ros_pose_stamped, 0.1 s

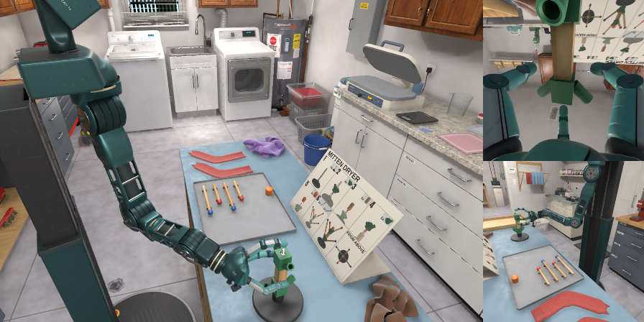R 386 -466 181, 92 -39 -2, 35 79 50, 103, tips 0 -57 153, 49 28 152, -57 33 152. Base. Camera 7 -872 834, 45 73 -52, 85 -52 1
pose: {position: {x: 0.3857, y: -0.4662, z: 0.1809}, orientation: {x: 0.318, y: 0.640, z: 0.041, w: 0.698}}
gripper: {position: 0.1031}
thumb: {thumb_x: 0.0000, thumb_y: -0.0567, thumb_z: 0.1526}
index: {index_x: 0.0490, index_y: 0.0283, index_z: 0.1521}
middle: {middle_x: -0.0574, middle_y: 0.0331, middle_z: 0.1523}
base: {forward: 0.0000, left: 0.0000, turn_left: 0.000}

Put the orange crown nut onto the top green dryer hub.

pose: {position: {x: 0.3849, y: -0.4657, z: 0.1813}, orientation: {x: 0.318, y: 0.640, z: 0.041, w: 0.698}}
gripper: {position: 0.1007}
thumb: {thumb_x: 0.0000, thumb_y: -0.0569, thumb_z: 0.1526}
index: {index_x: 0.0488, index_y: 0.0280, index_z: 0.1519}
middle: {middle_x: -0.0528, middle_y: 0.0306, middle_z: 0.1523}
